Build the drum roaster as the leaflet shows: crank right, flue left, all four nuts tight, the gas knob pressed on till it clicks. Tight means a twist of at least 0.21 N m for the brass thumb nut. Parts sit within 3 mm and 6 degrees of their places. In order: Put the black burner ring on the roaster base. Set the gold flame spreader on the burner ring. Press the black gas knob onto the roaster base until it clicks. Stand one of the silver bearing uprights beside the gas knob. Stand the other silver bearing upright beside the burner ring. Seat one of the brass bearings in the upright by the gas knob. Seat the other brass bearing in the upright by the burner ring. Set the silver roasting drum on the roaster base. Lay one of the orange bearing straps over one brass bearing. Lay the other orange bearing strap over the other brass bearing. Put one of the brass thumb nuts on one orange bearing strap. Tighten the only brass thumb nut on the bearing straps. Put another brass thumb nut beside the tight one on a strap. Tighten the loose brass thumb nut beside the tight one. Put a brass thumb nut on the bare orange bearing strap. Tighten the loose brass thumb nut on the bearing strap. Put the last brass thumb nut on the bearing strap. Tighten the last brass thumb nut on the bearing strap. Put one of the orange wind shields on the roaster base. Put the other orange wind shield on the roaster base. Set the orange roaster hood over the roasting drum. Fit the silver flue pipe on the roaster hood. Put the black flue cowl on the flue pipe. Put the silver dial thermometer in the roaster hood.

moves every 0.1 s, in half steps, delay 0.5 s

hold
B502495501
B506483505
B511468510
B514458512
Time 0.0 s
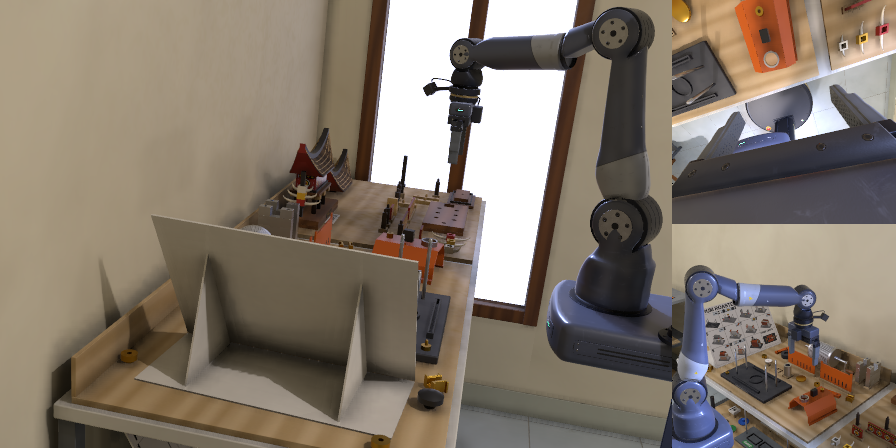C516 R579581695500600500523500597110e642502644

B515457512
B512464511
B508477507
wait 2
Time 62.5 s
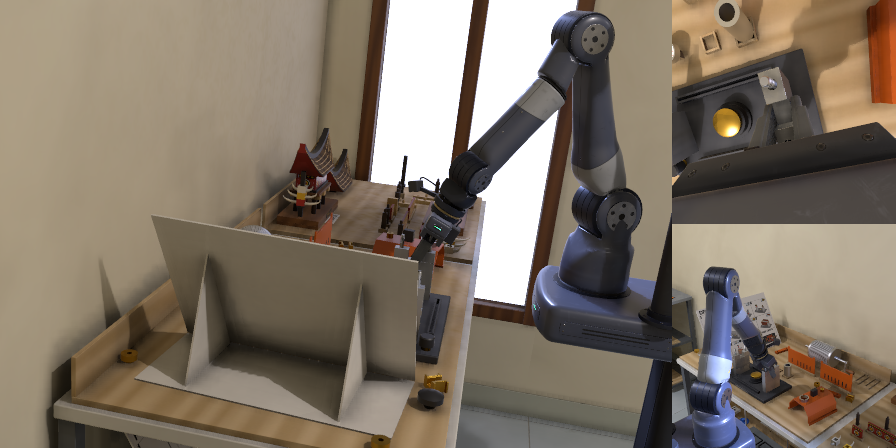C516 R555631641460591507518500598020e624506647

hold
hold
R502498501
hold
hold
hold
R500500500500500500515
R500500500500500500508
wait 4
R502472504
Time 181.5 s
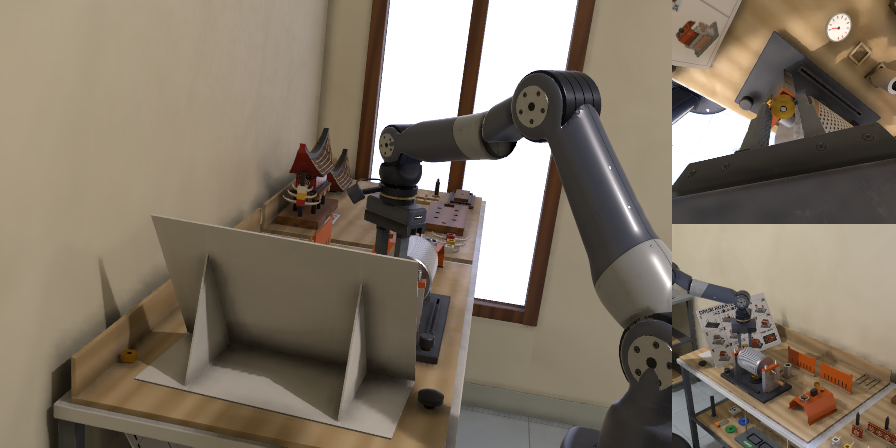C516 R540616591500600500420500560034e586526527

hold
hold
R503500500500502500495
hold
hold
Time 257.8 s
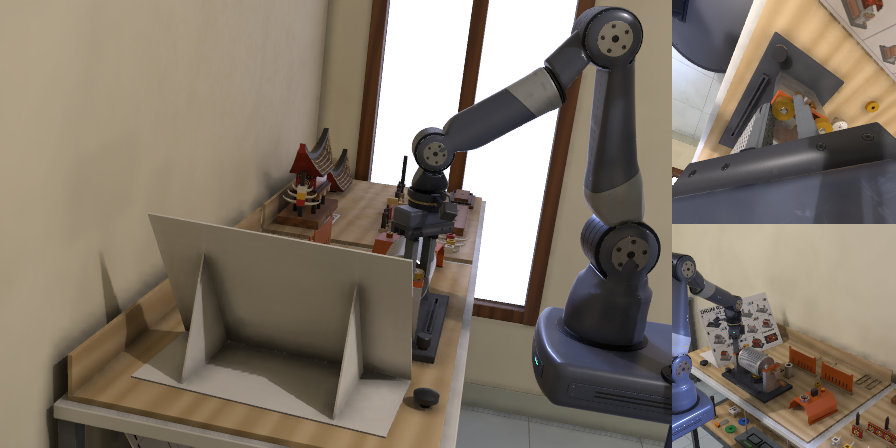C516 R552616588500600500417500444026e618503589

R502498501500606500500
R502498501500604500500
R502498501500604500500
R502500501500604500500
R502500501498602499500
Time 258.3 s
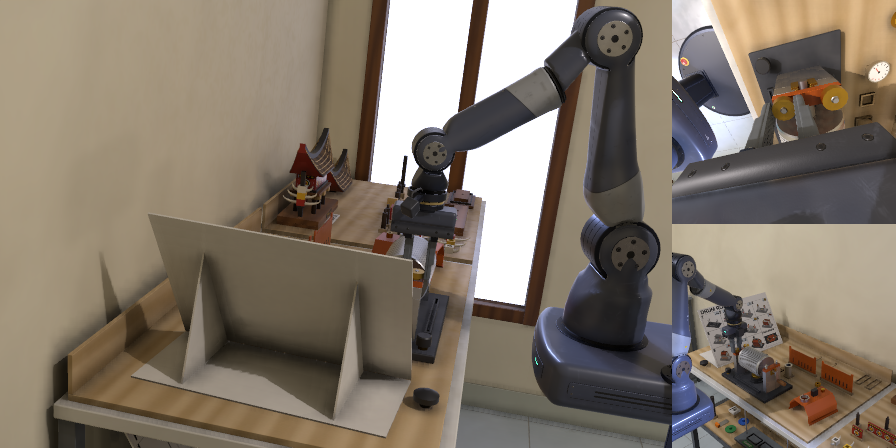C516 R552616589500600500405500532026e618503589

R502500501498604499500
R500500503500604500500
R500500503500604500500
R500498503500602500500
R500498503500604500500
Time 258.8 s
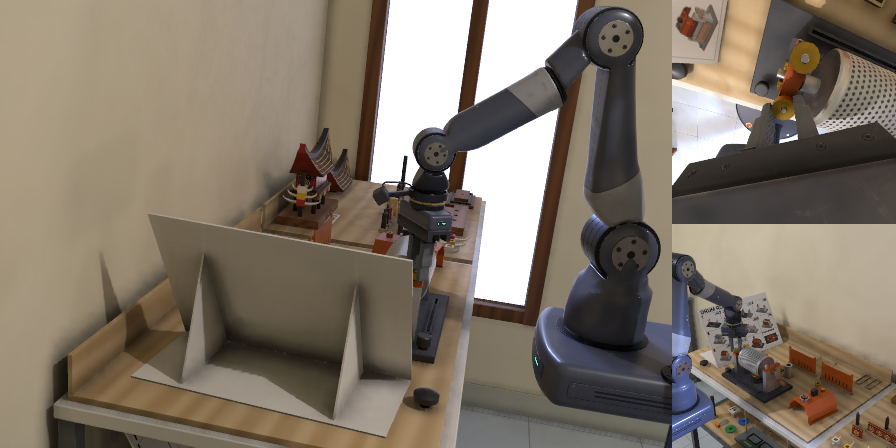C516 R553616589500600500475500597025e618503589

R500498503500602500500
R500498503500602500500
R502498504500604500500
R502498504500602500500
R502498504498602499500
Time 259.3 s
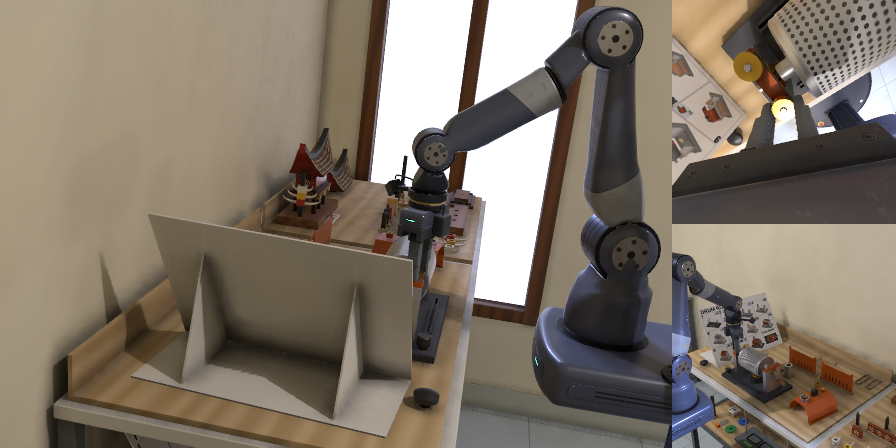C516 R553616588500600500567500574025e618503589

R502498504498604499500
R502498504500604500500
R503498503501604498500
R503498503501602498500
R503498503500604500500
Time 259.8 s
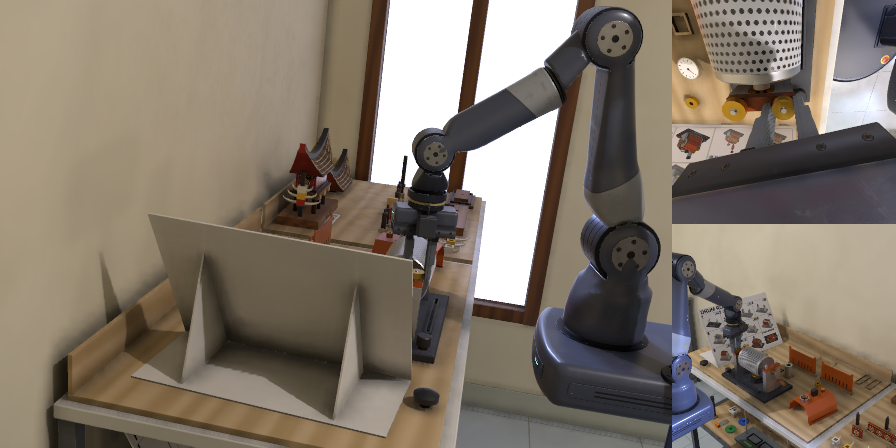C516 R552617588500600499599500486025e618503589

R503498503500596500515
R503498503500560500509
R503498503500516500500
R502500501500460500500
R502500501500416500500
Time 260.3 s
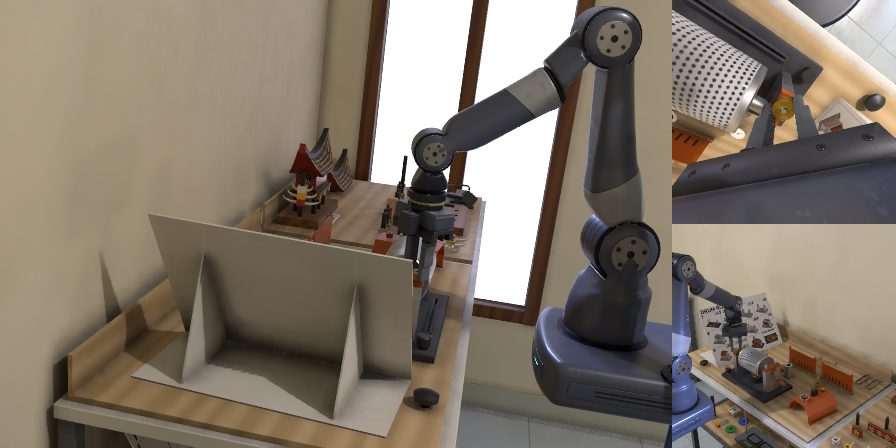C516 R552617588499600500543500410025e618503589

R500500500500400500500
R500500500500398500500
R502500501500398500500
R502498501500396500500
R502498501500396500500
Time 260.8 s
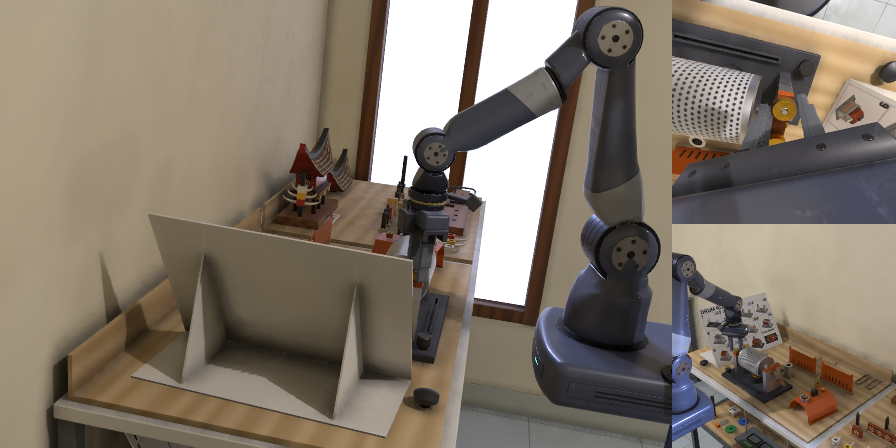C516 R552617588499600500548500412034e618503589

R500498500500396500500
R502500501500398500500
R502500501500398500500
R502500501499398502500
R502500501499396502500
